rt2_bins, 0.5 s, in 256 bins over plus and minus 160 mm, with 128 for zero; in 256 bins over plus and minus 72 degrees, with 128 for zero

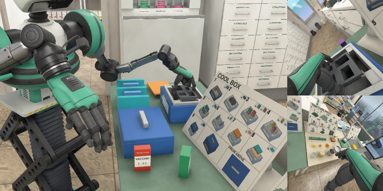R 529 -250 311, 0 0 -100, 100 0 0, 96, tips 15 -12 123, 21 106 124, 4 106 125, -13 107 122, -28 104 102. L 379 511 106, 0 0 -100, -72 -69 0, 56, tips 15 1 125, 15 -95 126, 6 -45 63, -10 -43 56, -22 -42 51. Base. Camera 922 -587 630, -53 74 -41, 81 59 1

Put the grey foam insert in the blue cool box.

0 128 128 128 128 128 128 0 128 128 128 128 128 128 128 128 128 128 128 128 128 128 128 127 128 108 128 128 128 147 128 128 128 128 128 128 128 128 128 128 128 128 128 128 128 128 128 128
